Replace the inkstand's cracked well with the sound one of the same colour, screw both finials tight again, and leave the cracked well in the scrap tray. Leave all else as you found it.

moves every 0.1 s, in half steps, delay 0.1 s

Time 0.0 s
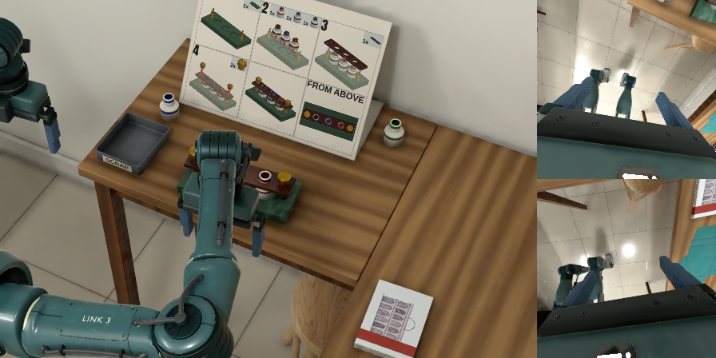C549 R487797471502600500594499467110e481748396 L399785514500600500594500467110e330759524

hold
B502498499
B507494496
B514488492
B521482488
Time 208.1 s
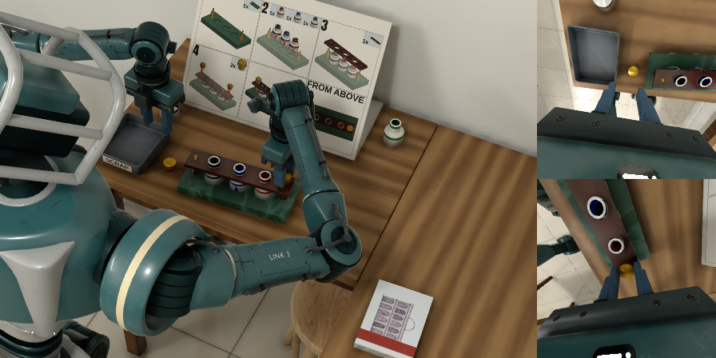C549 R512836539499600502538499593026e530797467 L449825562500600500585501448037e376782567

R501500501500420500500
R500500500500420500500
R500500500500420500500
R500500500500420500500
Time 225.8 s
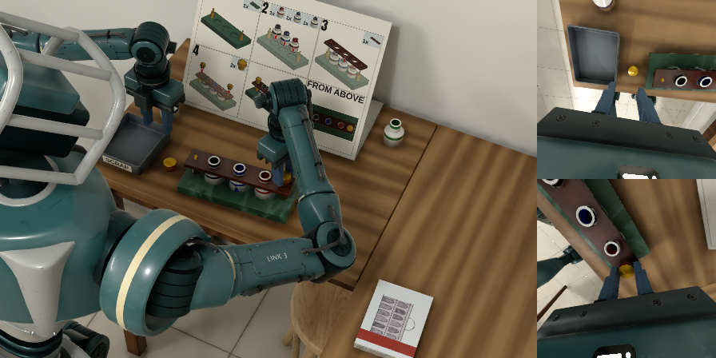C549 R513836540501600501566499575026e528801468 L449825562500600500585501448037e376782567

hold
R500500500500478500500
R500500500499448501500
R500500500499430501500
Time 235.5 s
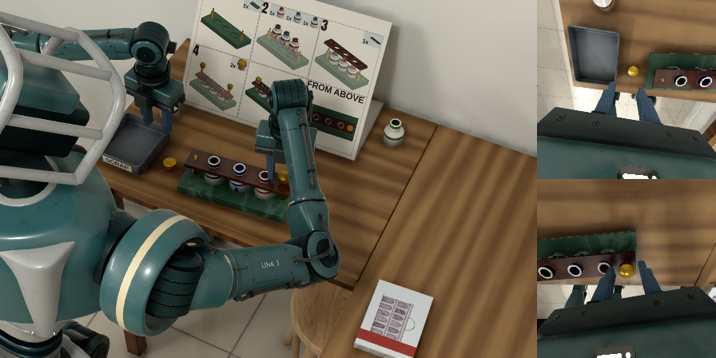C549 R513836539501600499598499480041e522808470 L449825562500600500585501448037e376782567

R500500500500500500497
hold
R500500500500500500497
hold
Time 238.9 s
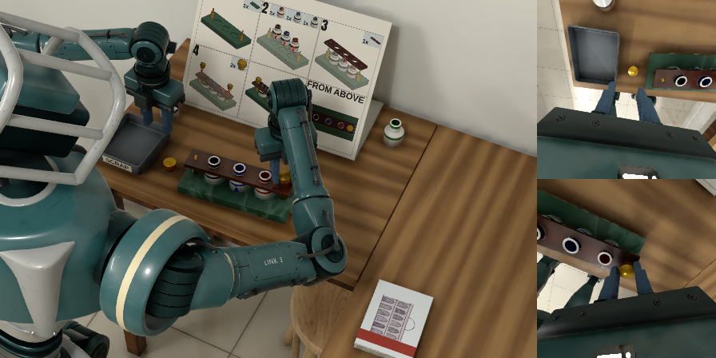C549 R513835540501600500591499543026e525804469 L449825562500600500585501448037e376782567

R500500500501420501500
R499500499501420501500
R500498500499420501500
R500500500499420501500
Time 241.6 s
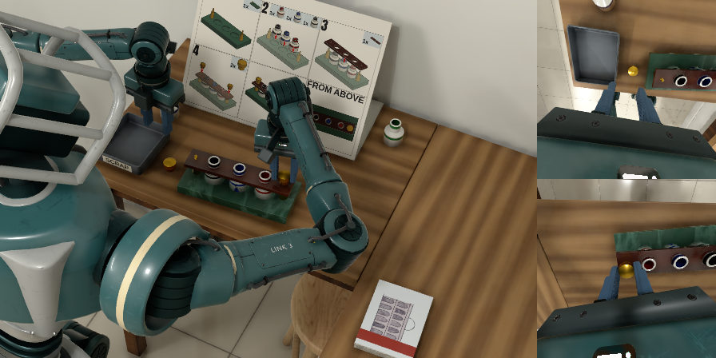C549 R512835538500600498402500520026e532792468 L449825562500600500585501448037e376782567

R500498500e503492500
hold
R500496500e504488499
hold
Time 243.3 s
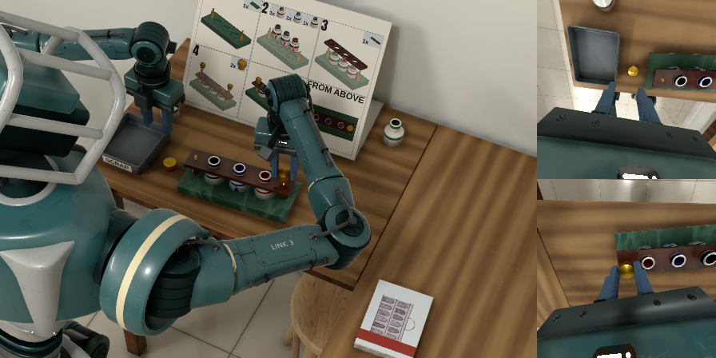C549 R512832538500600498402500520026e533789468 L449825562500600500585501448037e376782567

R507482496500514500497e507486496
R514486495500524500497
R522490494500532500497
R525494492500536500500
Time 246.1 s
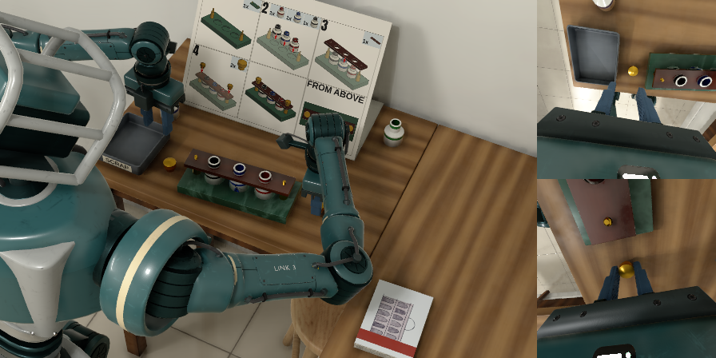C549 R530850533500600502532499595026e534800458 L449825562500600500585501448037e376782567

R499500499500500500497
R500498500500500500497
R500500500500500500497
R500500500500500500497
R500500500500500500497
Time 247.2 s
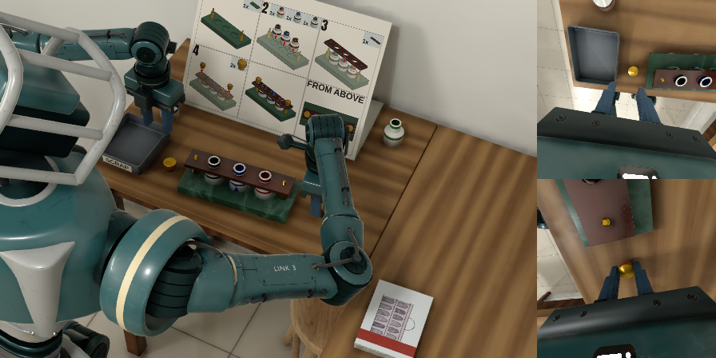C549 R530851533500600502533498594026e534800458 L449825562500600500585501448037e376782567

R500508500
R500508500
R500508500
R500500500
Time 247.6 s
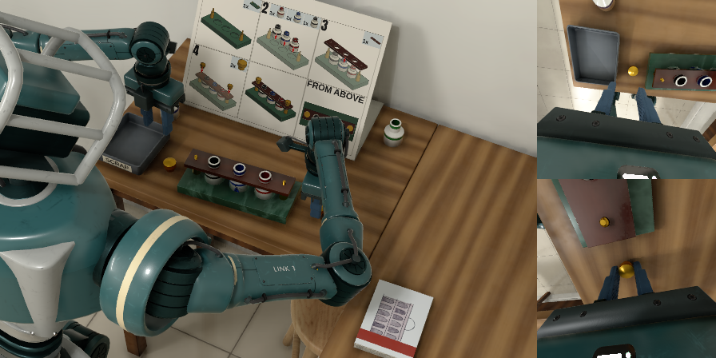C549 R530852533500600502533499594026e533801458 L449825562500600500585501448037e376782567

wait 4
R500500500500500500497
R500500500500500500514
hold
hold
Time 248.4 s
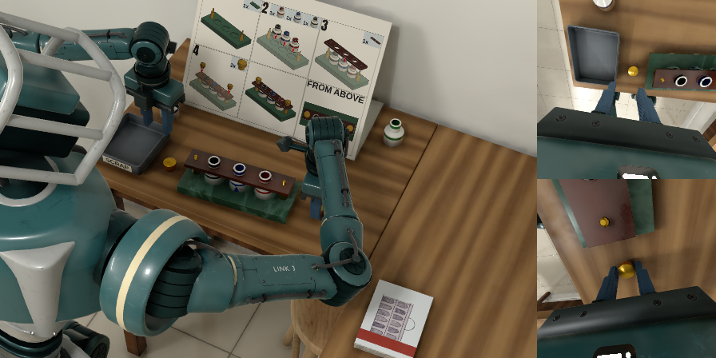C549 R530852533500600502533499594039e533801458 L449825562500600500585501448037e376782567

hold
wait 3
R500486500500500500504
R500466500500500500508
R500444500
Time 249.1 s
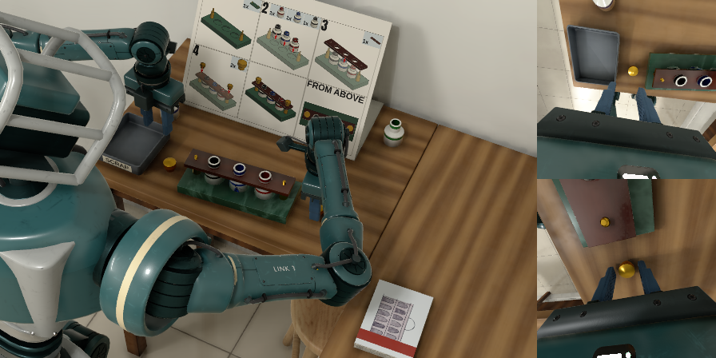C549 R530850533500600502533499594046e534800458 L449825562500600500585501448037e376782567

R500430500500500500507
R494424502
R487426506500500500507
R481438509e503470519
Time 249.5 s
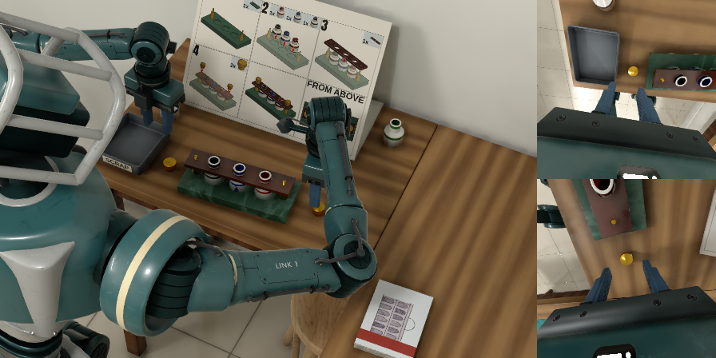C549 R529835534500600502533498594059e535794460 L449825562500600500585501448037e376782567

R478450509e506466516
R483470505
hold
hold
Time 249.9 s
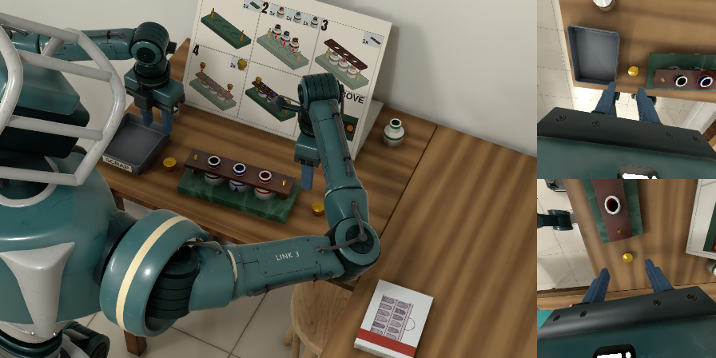C549 R525826535500600502533498594062e536790462 L449825562500600500585501448037e376783567

hold
hold
hold
R497500503
R485498510501498501500e501488507
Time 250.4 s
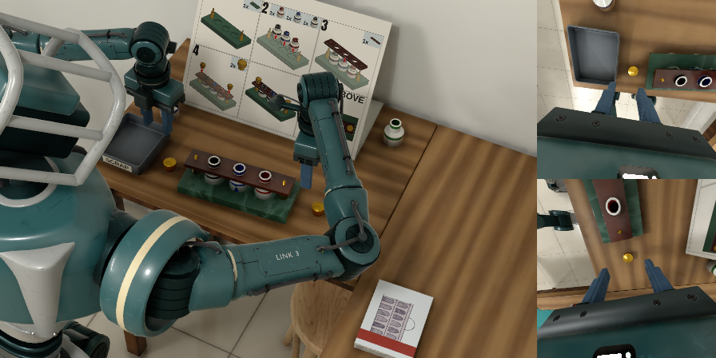C549 R525826535500600502533498594062e536790462 L449825562500600500585501448037e376783567

R468496521501496501500e498478515
R449494529503494503500e494470527
R433494536504492504500e492462534
R421494535504492504500e489454539
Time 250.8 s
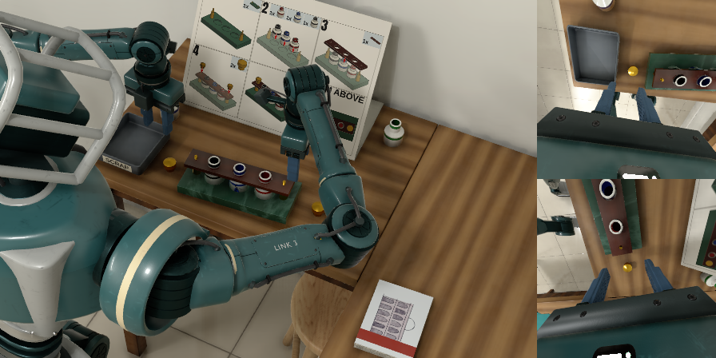C549 R515825541498600504529497596062e535784467 L449825562500600500585501448037e376782567

R417496533e486446542
R418498528501498501500e483438541
R428502518499500501500e481436538
R440502510497502500500e478434533 Le501500499
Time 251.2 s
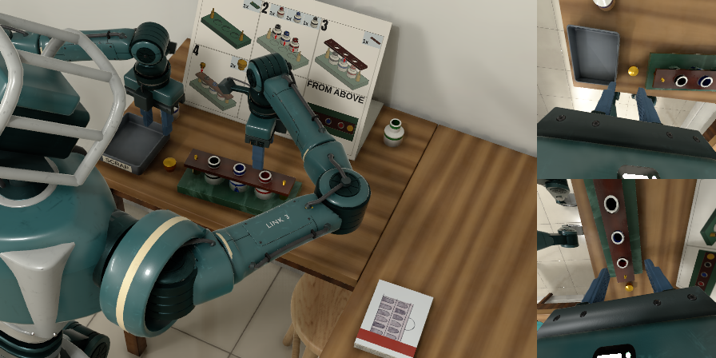C549 R498825547496600504527497596062e531771476 L449825562500600500585501448037e376783567

R456504504497506497500e478438527
R470504502497508497500e479444521
R482506500497508497500e482456516
R490502501499508499500e487468509
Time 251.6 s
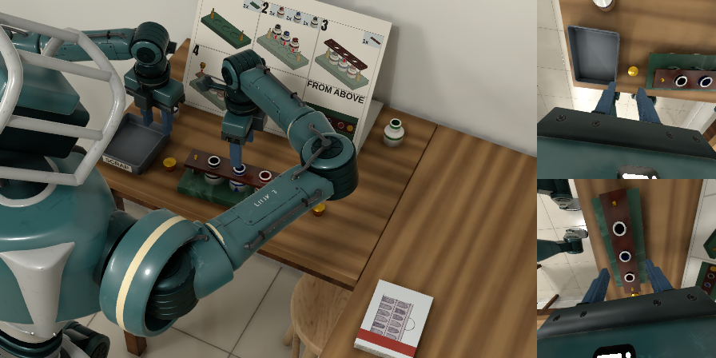C549 R491826547499600502532499595062e527759481 L449825562500600500585501448037e376783567

R496500498
hold
R501500501500500500500
hold
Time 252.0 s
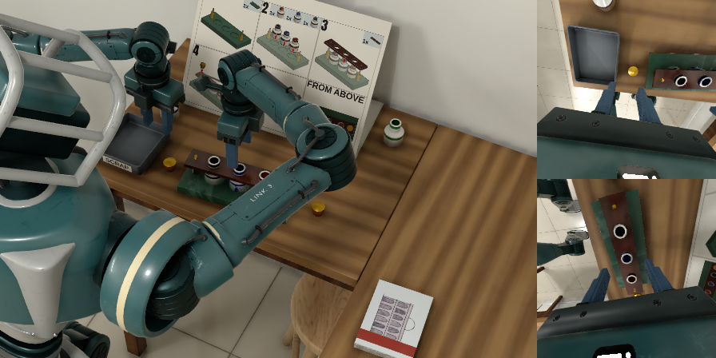C549 R490826547499600502534499594062e526757482 L449825562500600500585501448037e376783567

R500500500
hold
R500508500
R500518500
R500528500
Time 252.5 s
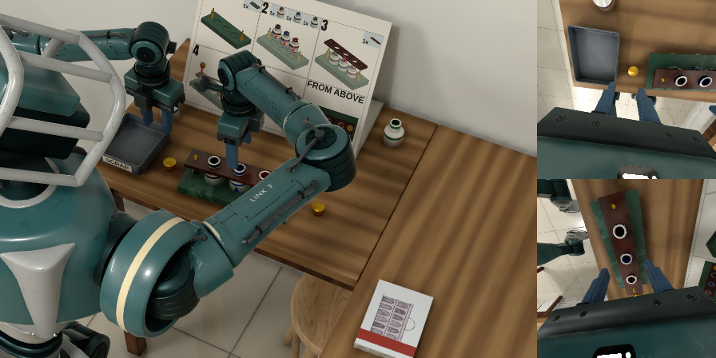C549 R490828547499600502534499594062e526758482 L449825562500600500585501448037e376783567

R500532500
R500536500e497512508
R500538500
R500540500
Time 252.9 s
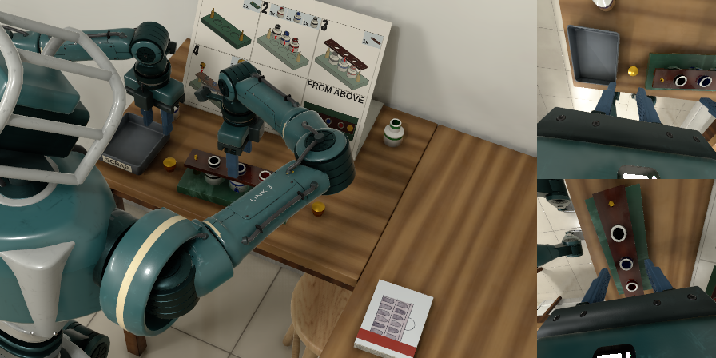C549 R490835547499600502534499594062e526761483 L449825562500600501585501448037e376782567

R500538500
R500528500
R499520499
R500512500
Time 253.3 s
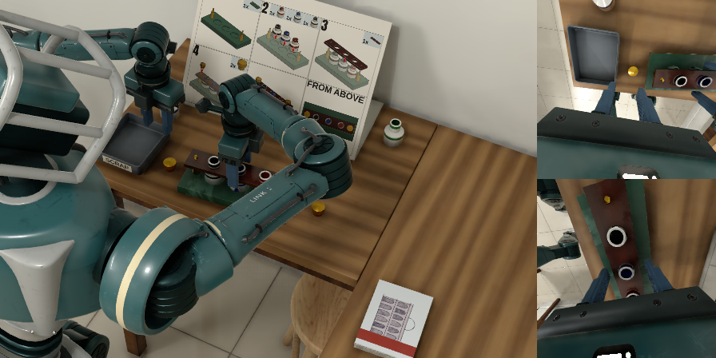C549 R490842547499600502534499594062e526765484 L449825562500600500585501448037e376782567

hold
R500502500
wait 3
R500500500500500500493
R500500500500500500486
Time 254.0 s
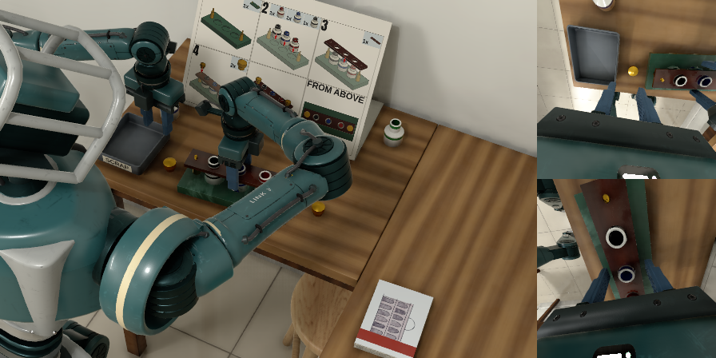C549 R490843547499600502534499594062e525766484 L449825562500600500585501448037e376782567

hold
R500500500500502500491
hold
hold
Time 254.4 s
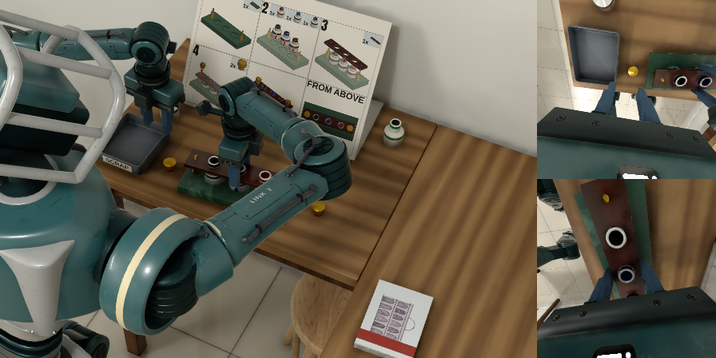C549 R490843547499600502534499594046e525766484 L449825562500600500585501448037e376782567

R500500500500500500494
hold
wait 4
R500498500
R500494500
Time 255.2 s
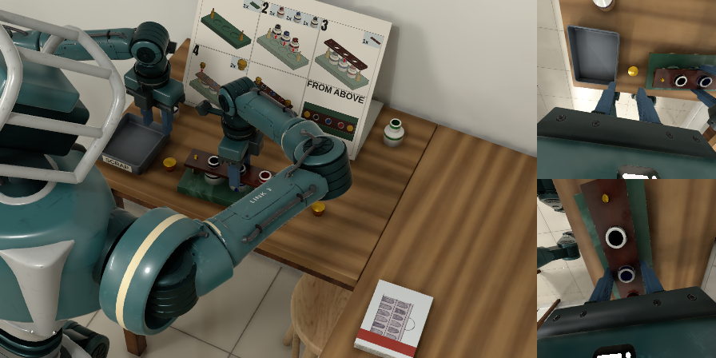C549 R490843547499600502534499594045e526766484 L449825562500600500585501448037e376782567

R499490499
R499490499
R500488500
R500488500
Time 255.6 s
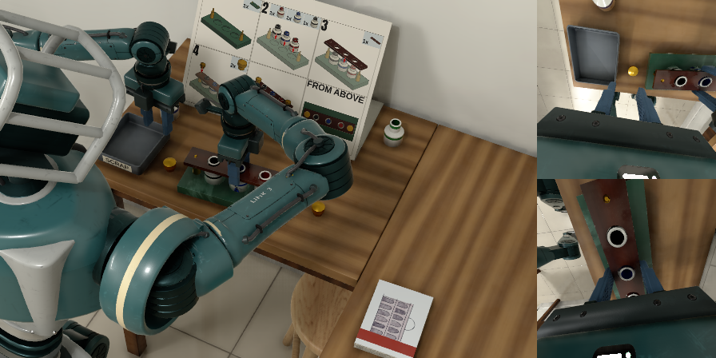C549 R490840547499600502534499594045e526765483 L449825562500600500585501448037e376782567

R500486500
R500488500
R500488500
R500490500
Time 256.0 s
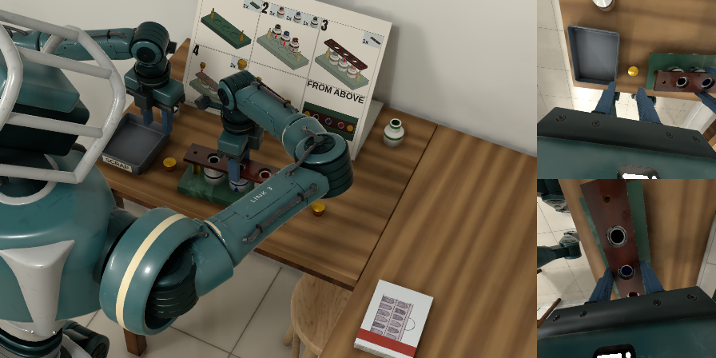C549 R490838547500600502534499594045e526764483 L449825562500600500585501448037e376782567

R500490500
hold
R500496500
hold
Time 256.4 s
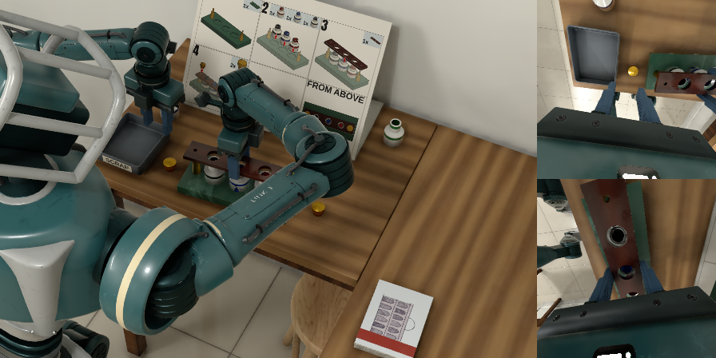C549 R490837547499600502534499594045e526763483 L449825562500600500585501448037e376782567

hold
R500498500
R501486501
R506472500e500480497
R523472493
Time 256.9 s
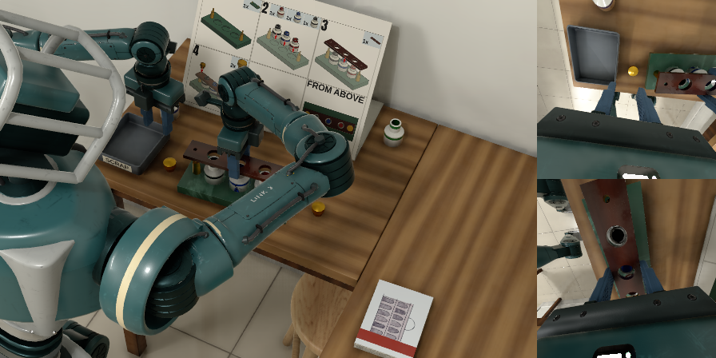C549 R490835547499600502534499594045e526761483 L449825562500600500585501448037e376783567

R542482484
R558490478
R567498476
R571500475
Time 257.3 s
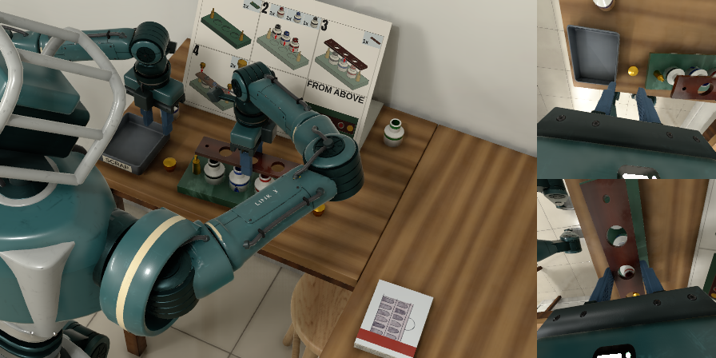C549 R500831544499600502534498594045e532760475 L449825562500600500585501448037e376783567

R574502472e527496458 L501500499
R577502472 L514500495
R580500472 L529500490500500500504
R581500474499500499500 L545500484
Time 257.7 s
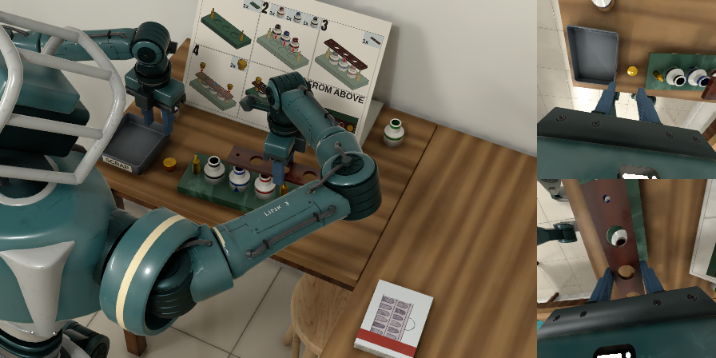C549 R516832538499600502534499594045e537760466 L451825561500600500585500448037e379783567

R579498475 L557500479
R574498475 L564500476
R571498475e512498468 L570502473
R562500477 L575502471e575490479
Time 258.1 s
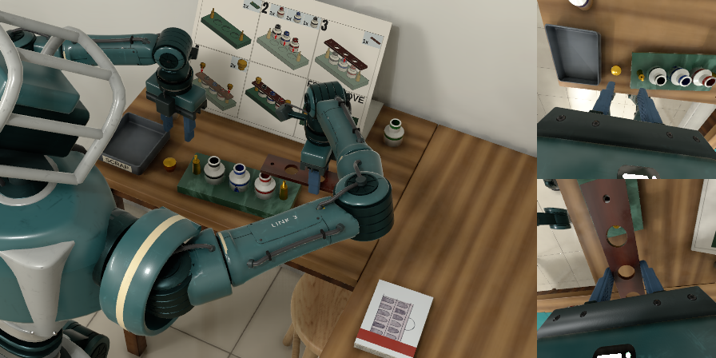C549 R532831532500600501534499594045e541761458 L464825556499600500585501448041e393783564

R558498481 L580502470
R548500485 L581500468
R535502488 L580504470
R519500494 L570518473
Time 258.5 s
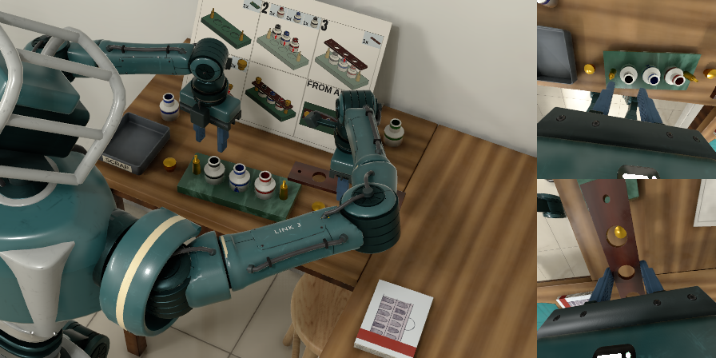C549 R544832529500600501534499594045e542761454 L481825550499600500585501448041e409781557

R506498498 L554536479
L529554488
L510560494
L501554499
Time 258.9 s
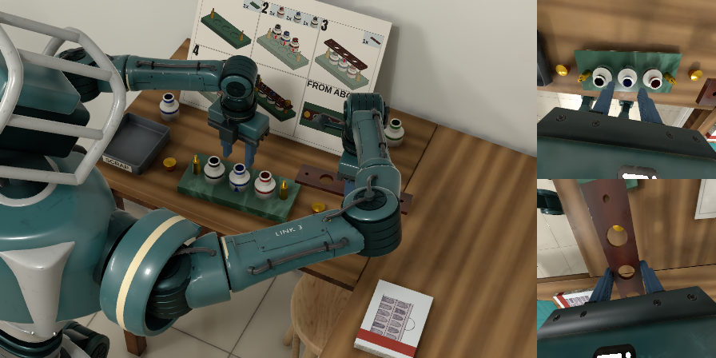C549 R545831528500600501534499594045e542761454 L490834546499600500585501448041e416785551

L499540501
L499522501
hold
hold
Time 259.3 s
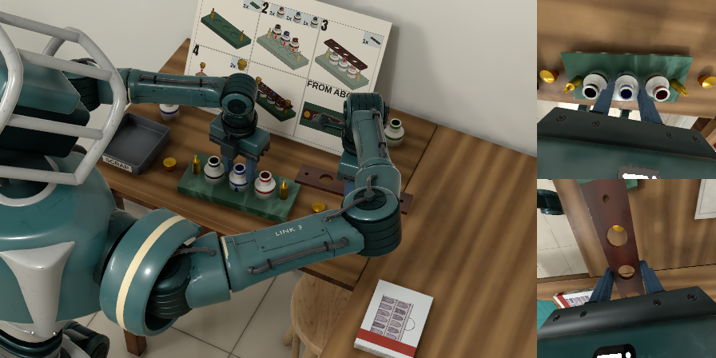C549 R545831528500600501534499594045e542761454 L490841546500600500585501448041e416788551

hold
hold
L500500500500500500494
hold
hold
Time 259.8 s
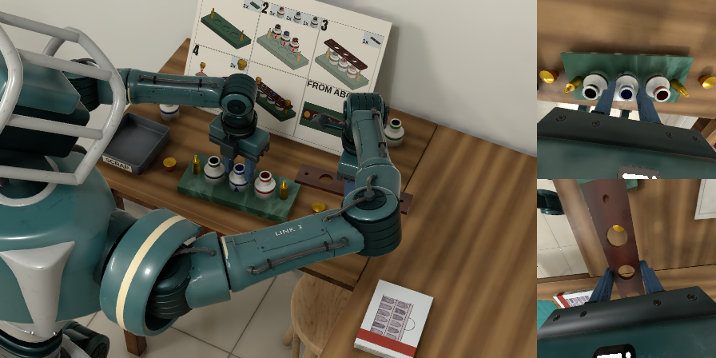C549 R545831528500600501534499594045e542761454 L490841546500600500585501448035e416788551

hold
L499500499500500500493
hold
L499500501
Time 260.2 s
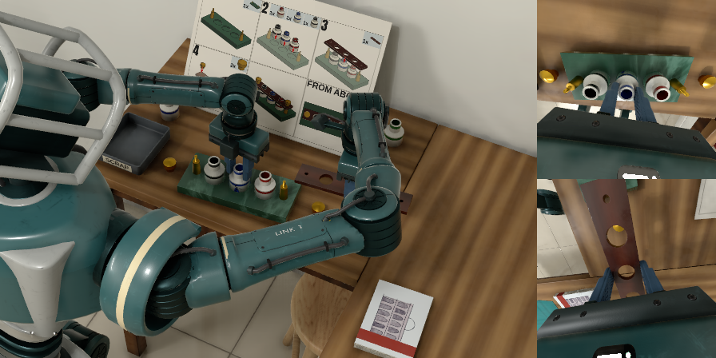C549 R545831528500600501534499594045e542761454 L490841546500600500585501448028e416788551

hold
L500500500500500500496
hold
L500500500500500500497
hold
